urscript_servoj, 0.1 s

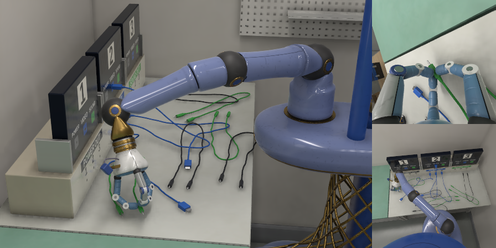R joints -46 77 -35 39 68 81 68, 510 477 836, -32 43 -84, 50 -68 -54, 8, tips 0 -10 129, 12 5 132, -12 5 131. Torso joints 523. Base. Camera 262 1689 1645, 10 -90 -42, -99 -11 1
servoj([-0.7950, 1.3486, -0.6086, 0.6805, 1.1939, 1.4068, 1.1949])
rq_move(241)
set_thumb([0.000, -0.010, 0.129])
set_index([0.012, 0.005, 0.132])
set_middle([-0.012, 0.005, 0.131])
set_torso([0.523])
set_base([0.000, 0.000, 0.0000])

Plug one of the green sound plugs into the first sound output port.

servoj([-0.8084, 1.2984, -0.6321, 0.7736, 1.2071, 1.4120, 1.1497])
rq_move(255)
set_thumb([0.000, -0.007, 0.128])
set_index([-0.002, 0.000, 0.121])
set_middle([0.002, 0.001, 0.121])
